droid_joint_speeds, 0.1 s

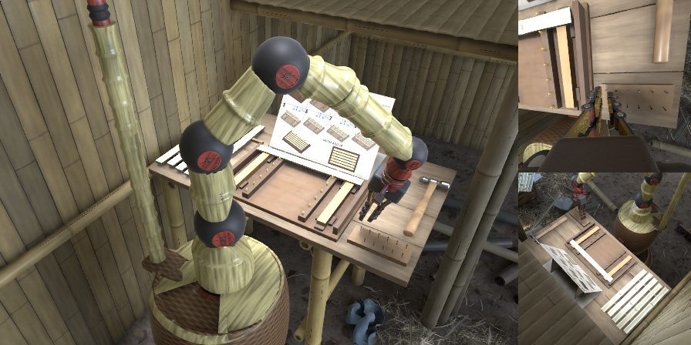R joints 46 -3 37 100 19 55 -57, 395 -263 872, 11 27 -96, 0 -96 -27, 11. Torso joints 76. Base. Camera -522 -485 1713, 66 44 -61, 54 -84 -2

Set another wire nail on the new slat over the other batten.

[0.17, -0.01, 0.13, 0.11, -0.03, -0.22, -0.19, 0.92, 0.000, 0.000, 0.000, 0.00]
